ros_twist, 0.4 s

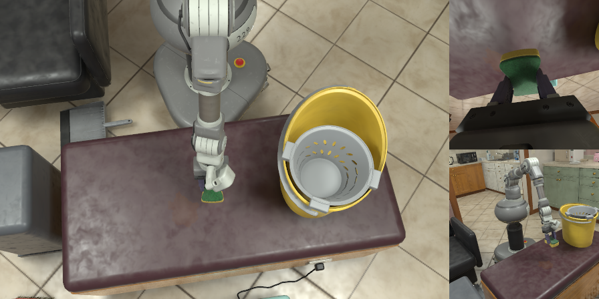R 366 -437 145, 16 -21 -96, 78 62 0, 47. Camera 585 -679 1368, -20 27 -94, 80 60 0

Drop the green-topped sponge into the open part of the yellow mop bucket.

twist: {linear: {x: -0.010, y: 0.191, z: 0.150}, angular: {x: -0.01, y: 0.00, z: 0.53}}
gripper: {position: 0.045}
